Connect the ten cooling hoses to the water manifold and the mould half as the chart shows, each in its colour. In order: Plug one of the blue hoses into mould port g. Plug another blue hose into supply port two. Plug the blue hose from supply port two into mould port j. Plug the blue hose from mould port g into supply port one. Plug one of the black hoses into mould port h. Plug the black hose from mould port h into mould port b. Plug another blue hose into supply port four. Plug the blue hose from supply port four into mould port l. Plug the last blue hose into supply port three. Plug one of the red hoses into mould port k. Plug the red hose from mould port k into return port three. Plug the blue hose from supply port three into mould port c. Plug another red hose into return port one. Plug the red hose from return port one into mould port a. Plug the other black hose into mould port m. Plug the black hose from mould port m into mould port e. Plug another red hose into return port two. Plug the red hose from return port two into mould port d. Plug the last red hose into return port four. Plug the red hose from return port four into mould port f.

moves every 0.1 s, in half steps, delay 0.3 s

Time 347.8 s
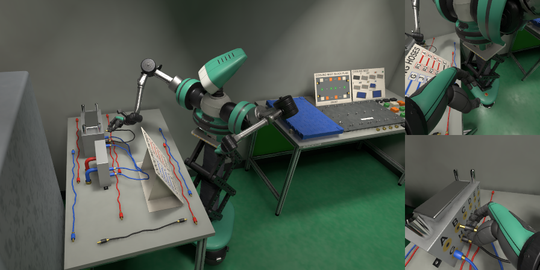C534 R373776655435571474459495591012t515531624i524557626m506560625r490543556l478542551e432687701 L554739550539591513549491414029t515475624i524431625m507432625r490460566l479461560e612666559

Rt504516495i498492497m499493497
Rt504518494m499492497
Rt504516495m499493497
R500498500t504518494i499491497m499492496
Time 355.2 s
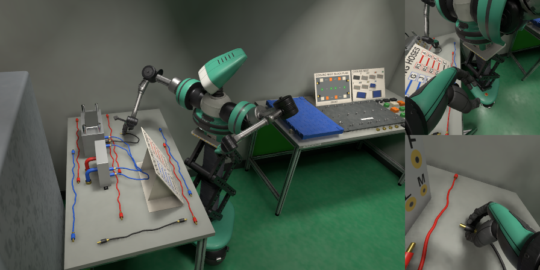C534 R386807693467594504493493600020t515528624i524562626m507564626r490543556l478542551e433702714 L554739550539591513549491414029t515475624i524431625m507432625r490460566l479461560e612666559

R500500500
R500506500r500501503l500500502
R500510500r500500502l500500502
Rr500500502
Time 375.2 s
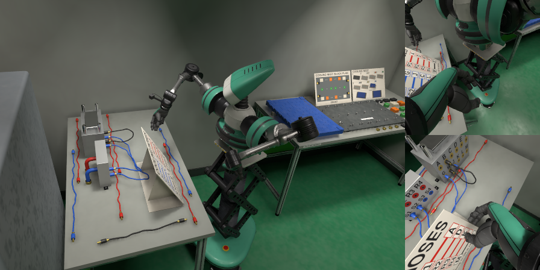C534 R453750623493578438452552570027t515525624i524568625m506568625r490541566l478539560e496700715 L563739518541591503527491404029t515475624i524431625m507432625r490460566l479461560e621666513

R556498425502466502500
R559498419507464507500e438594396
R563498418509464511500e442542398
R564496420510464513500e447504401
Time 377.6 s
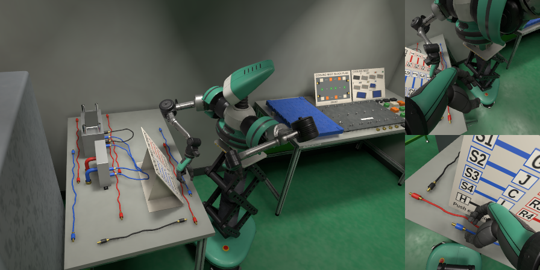C534 R502793562536591479410528467027t515525624i524568625m506568625r490541566l478539560e467733655 L563739518541591503527491404029t515475624i524431625m507432625r490460566l479461560e621666513

hold
R503506494497500508500
R509512487494500519500
R514520482489500527500
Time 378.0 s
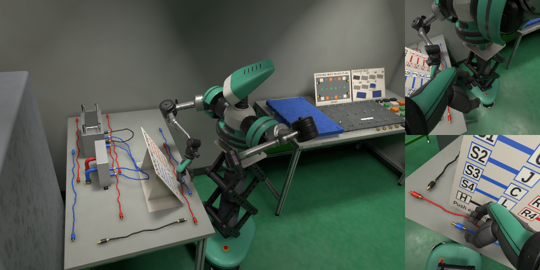C534 R502794562536591478410528467027t515525624i524568625m506568625r490541566l478539560e467733656 L563739518541591503527491404029t515475624i524431625m507432625r490460566l479461560e621666513

R518524480488500534500
R518532480488500534500e516524446
R516536480487500530500e513502436
R509538489490500519500e508484443
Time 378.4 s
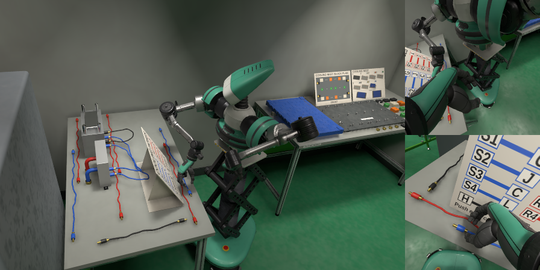C534 R503797560522594474407513466027t515526624i524568625m506568625r490541566l478539560e469737649 L563739518541591503527491404029t515475624i524431625m507432625r490460566l479461560e621666513

R504536496495500511500e503476455
R500530500e503482472
R500520500e502488482
R500510502e501494492
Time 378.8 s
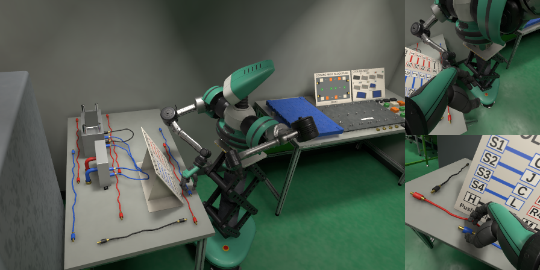C534 R505805556505594467406493466027t515525624i524568625m506568625r490541566l478539560e470736638 L563739518541591503526491404029t515475624i524431625m507432625r490460566l479461560e621666513

hold
hold
Rt499499500
Rt499501500i500498500m500498500
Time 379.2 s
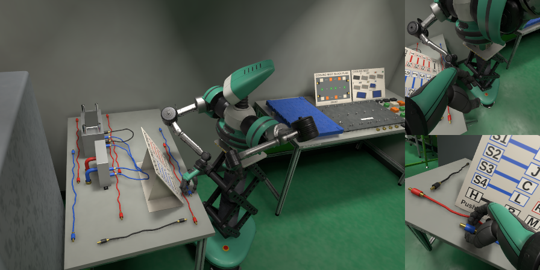C534 R505807556505594467406493466027t516526624i524568625m506568625r490541566l478539560e470734636 L563739518541591503527491404029t515475624i524431625m507432625r490460566l479461560e621666513

R500504500t499503500i500495500m500496500
R500502500
Rt499504500i500495500m500496500
Rt499504500i500495500m500496500
Ri500495500m500496500
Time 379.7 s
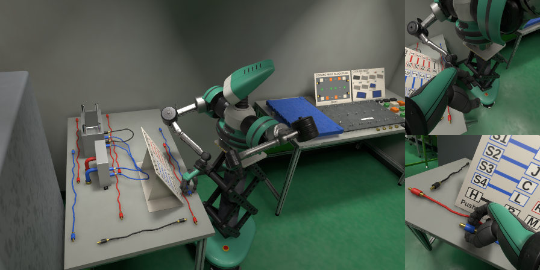C534 R505807556505594467406493466022t516528624i524564625m506565625r490541566l478539560e470734636 L563739518541591503527491404029t515475624i524431625m507432625r490460566l479461560e621666513

Rt500501500i500497500m500496500
Rt500499500i499500500m500496500
Rt500501500i499498500m499500500
Rt500508498i499495499m500498499r500500499l500500499
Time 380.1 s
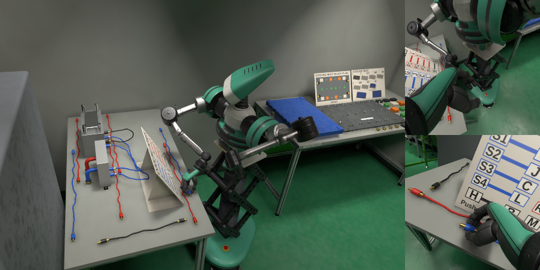C534 R505807556504594467406492466016t515530624i524560626m507561625r490541566l478539560e470734635 L563739518541591503527491404029t515475624i524431625m507432625r490460566l479461560e621666513

R502502502t501516496i499492498m500495498r500500497l501500497
R500500502t501520494i498490496m500492497
Ri498490496r500500497
R500500500i498489496m499491496r500500497l501500497
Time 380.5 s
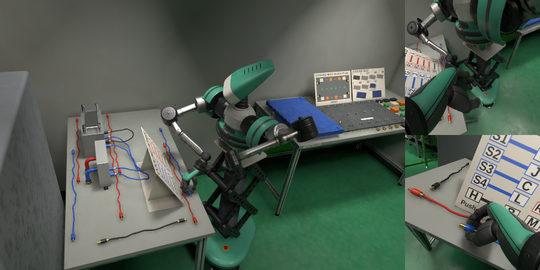C534 R505807556504594467406492466014t515531624i524559626m507561625r490541565l478539559e470734635 L563739518541591503527491404029t515475624i524431625m507432625r490460566l479461560e621666513

Rt501513497i499492498m499494498
Rr500500497
Rt502513496r500501497l500500498
Rt502515495i499491497m500493497l500500498
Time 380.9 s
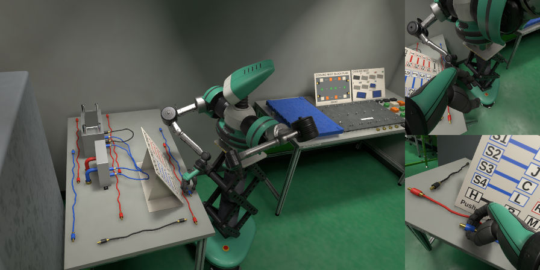C534 R505807556505594467406493466013t515531624i524559626m506560625r490540561l479539555e470734636 L563739518541591503527491404029t515475624i524431625m507432625r490460566l479461560e621666513

R500498500t502513496i499492497m500494497r500501497l500501498
R500482500
R500462502500504500500r500501498l500501499
R497442512500514500500m499494498l500501499
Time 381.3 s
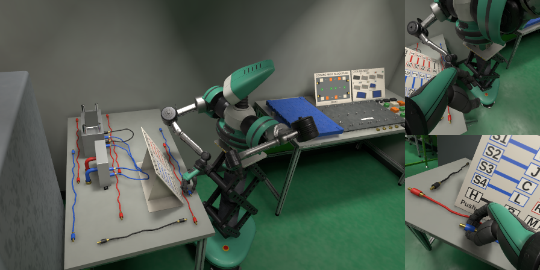C534 R505807556505594467406493466013t515531624i524559626m507560625r490541558l479540553e470734636 L563739518541591503527491404029t515475624i524431625m507432625r490460566l479461560e621666513

R493430525500524500500e492466499
R490434535500532500500t502516495i498492497r499501499l500501499e493452489
R488444540500538500500t502517495i498491497m500492497e498444478
R487454544502542500500t502519494i498490496m500492496e501446476
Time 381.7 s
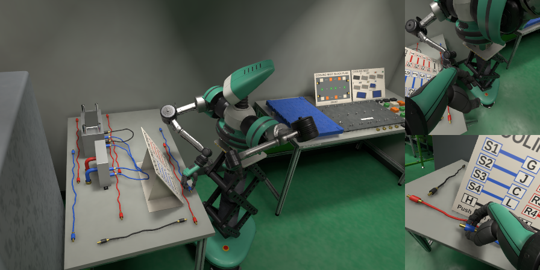C534 R505797559502594467404493474013t515531624i524559626m506560625r490542556l478541551e469729636 L563739518541591503527491404029t515475624i524431625m507432625r490460566l479461560e621666513

R485462548502542500500e502450482
R486472552502542502500m499492496e500450484
R484480556500542502500e503456488
R483488560500542500500e503458494
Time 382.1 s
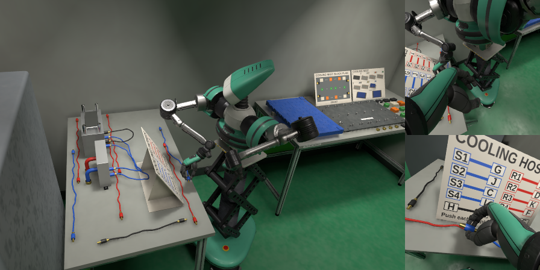C534 R502786569492594467400494505013t515531624i524559625m507560625r489543556l478542551e468718633 L563739518541591503527491404029t515475624i524431625m507432625r490460566l479461560e621666513

R481494563502542500500e502458498
R479498563502542500500e502458500
R479498563502542500500e504460502
R481498565502542500500e504456504
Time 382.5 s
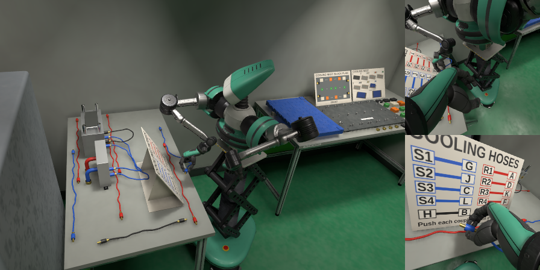C534 R498784580484594470405494531013t515531624i524559625m506560625r489543556l478542551e469709632 L563739518541591503527491404029t515475624i524431625m507432625r490460566l479461560e621666513

R481498565500540502500e505456506 Le500498500
R481498565500542502500e503464512
R481498565502542500500e502470518
R479498563502542500500e499474524
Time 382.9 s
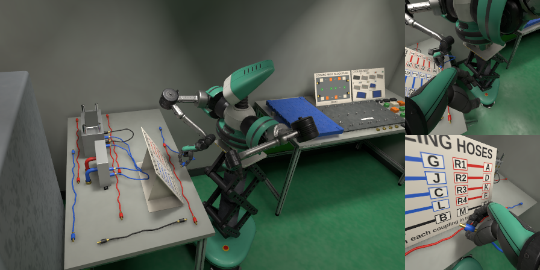C534 R494784593476594476418494556013t515531624i524559625m506560625r489543556l478542551e469701633 L563739518541591503527491404029t515475624i524431625m507432625r490460566l479461560e621666513

R479498563502542500500e492488537
R479496563500542500500e489494547
R481500565500540500500t502516495i498491497m500493497
R481498563500540500500t502514496i498493498m500495498
